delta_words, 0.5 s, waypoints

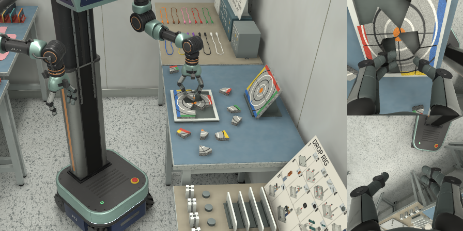R -396 946 1343, 1 100 2, 54 -2 84, 70, tips 0 -44 146, 12 43 147, -12 43 147. L 116 1061 1651, 2 100 -6, -100 1 -1, 33, tips 0 25 145, 12 -25 146, -12 -24 146. Base. Camera 1111, 2 59 81, 100 -4 0

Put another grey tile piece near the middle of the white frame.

R right 0 tipaway 0 open 1t500500500i500500500m500500500 L left 1 down 8 away 1 tipaway 0 close 15t500491497i500509498m500506498 B500500500
